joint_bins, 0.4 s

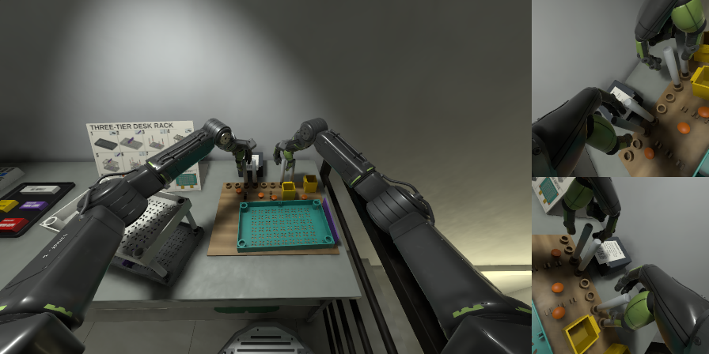R joints 69 15 -53 58 57 -66 -3, 667 -70 138, 0 0 -100, 82 57 0, 35, tips 15 22 124, 24 72 125, 6 72 125, -10 40 66, -22 39 59. L joints 74 20 -67 64 57 -63 19, 666 88 140, 0 0 -100, -93 38 0, 36, tips 15 -21 124, 24 -72 126, 6 -72 125, -10 -40 66, -21 -39 60. Torso joints 380. Base. Head 0 43. Camera 108 0 594, 73 0 -68, 0 -100 0

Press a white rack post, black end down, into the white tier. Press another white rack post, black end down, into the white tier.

127 128 128 127 128 129 127 88 128 130 128 128 125 128 128 126 128 128 128 128 128 128 128 130 128 121 126 132 132 129 88 128 126 129 128 131 129 128 130 128 128 128 128 128 128 128 128 128 128 128 128 128
